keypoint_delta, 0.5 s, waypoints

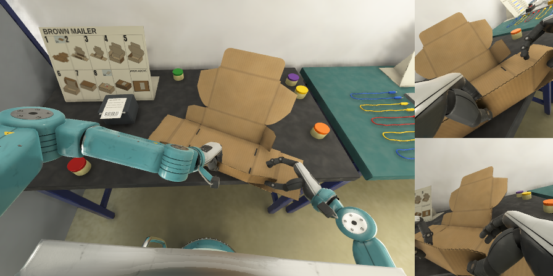R 199 497 221, -80 53 29, 28 -10 96, 48, tips 15 15 124, 22 78 125, 4 78 126. L 35 509 251, 25 97 -6, -40 5 -92, 0, tips 13 -41 124, 17 -52 124, 1 -53 125. Base. Head 4 54. Camera 1368, 0 81 59, 100 0 0

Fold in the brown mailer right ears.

R467497567501500499496502491t500502500i500500499m500501499 L499505500500500499499500499t505469484i503516493m504512494 B500500500
